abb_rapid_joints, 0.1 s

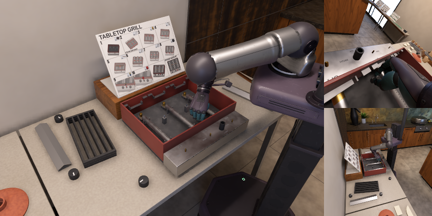R joints -48 98 -52 114 116 102 -173, 318 97 64, -9 8 -99, -15 98 10, 0, tips 13 37 124, 17 58 125, 7 45 62, -10 43 56, -22 42 51. Torso joints 868. Base. Camera 57 907 833, 39 -67 -64, -86 -51 1
MoveAbsJ [-48.5,97.7,-51.5,113.8,116.4,102.1,-172.7], vmax, fine, tool0;
g_MoveTo 0.0;
Set_thumb [13.1,37.3,124.4];
Set_index [17.3,58.1,125.3];
Set_middle [6.8,45.2,62.5];
Set_ring [-9.8,42.8,55.7];
Set_little [-22.0,42.0,51.1];
Set_torso [868.2];
Set_base [0.0,0.0,0.0];

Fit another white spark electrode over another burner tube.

MoveAbsJ [-48.4,97.7,-51.5,113.5,116.6,101.9,-172.5], vmax, fine, tool0;
Set_thumb [21.1,53.3,119.4];
Set_index [18.3,44.1,120.3];
Set_middle [6.7,45.2,62.4];
Set_ring [-10.0,43.0,56.2];
Set_little [-21.7,42.0,51.2];
Set_base [0.0,0.3,0.0];
